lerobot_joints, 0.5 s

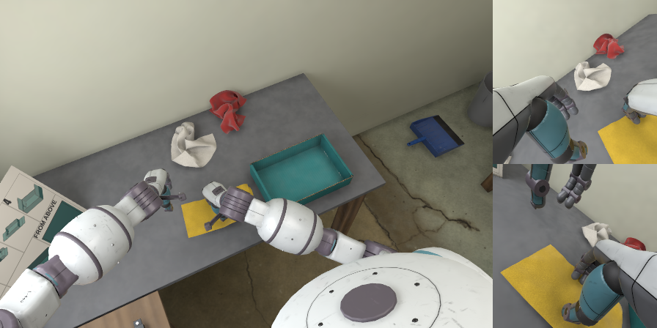R joints 42 16 -37 106 2 -81 39, 683 -30 761, 1 -1 -100, 100 2 1, 51, tips 23 22 154, 30 94 154, 6 94 154. L joints 107 43 -108 102 48 -44 65, 758 101 862, -2 -8 -100, -96 29 0, 56, tips 21 -20 153, 30 -96 154, 6 -96 154. Torso joints 482. Base. Camera 112 144 2007, 46 -24 -85, -51 -86 -4
{"right_j1.pos": 42.1, "right_j2.pos": 16.5, "right_j3.pos": -36.9, "right_j4.pos": 105.9, "right_j5.pos": 1.7, "right_j6.pos": -81.4, "right_j7.pos": 38.5, "right_grip.pos": 43, "right_thumb_x.pos": 23.0, "right_thumb_y.pos": 22.3, "right_thumb_z.pos": 153.6, "right_index_x.pos": 29.8, "right_index_y.pos": 94.0, "right_index_z.pos": 154.3, "right_middle_x.pos": 6.0, "right_middle_y.pos": 93.9, "right_middle_z.pos": 154.1, "left_j1.pos": 107.4, "left_j2.pos": 43.2, "left_j3.pos": -108.4, "left_j4.pos": 102.0, "left_j5.pos": 48.0, "left_j6.pos": -43.6, "left_j7.pos": 65.1, "left_grip.pos": 47, "left_thumb_x.pos": 21.1, "left_thumb_y.pos": -19.9, "left_thumb_z.pos": 153.0, "left_index_x.pos": 30.0, "left_index_y.pos": -96.2, "left_index_z.pos": 154.3, "left_middle_x.pos": 5.8, "left_middle_y.pos": -96.3, "left_middle_z.pos": 154.4, "t1.pos": 481.9, "forward.pos": 0.0, "left.pos": 0.0, "turn_left.pos": 0.0}

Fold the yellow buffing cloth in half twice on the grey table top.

{"right_j1.pos": 43.7, "right_j2.pos": 21.3, "right_j3.pos": -38.2, "right_j4.pos": 106.1, "right_j5.pos": 14.6, "right_j6.pos": -74.1, "right_j7.pos": 25.5, "right_grip.pos": 45, "right_thumb_x.pos": 21.0, "right_thumb_y.pos": 19.7, "right_thumb_z.pos": 152.5, "right_index_x.pos": 29.8, "right_index_y.pos": 94.2, "right_index_z.pos": 154.3, "right_middle_x.pos": 6.0, "right_middle_y.pos": 94.0, "right_middle_z.pos": 154.0, "left_j1.pos": 107.4, "left_j2.pos": 43.2, "left_j3.pos": -108.4, "left_j4.pos": 102.0, "left_j5.pos": 48.0, "left_j6.pos": -43.6, "left_j7.pos": 65.0, "left_grip.pos": 47, "left_thumb_x.pos": 21.2, "left_thumb_y.pos": -20.3, "left_thumb_z.pos": 153.0, "left_index_x.pos": 29.9, "left_index_y.pos": -95.6, "left_index_z.pos": 154.2, "left_middle_x.pos": 5.8, "left_middle_y.pos": -95.8, "left_middle_z.pos": 154.4, "t1.pos": 481.8, "forward.pos": -0.1, "left.pos": 0.0, "turn_left.pos": 0.0}
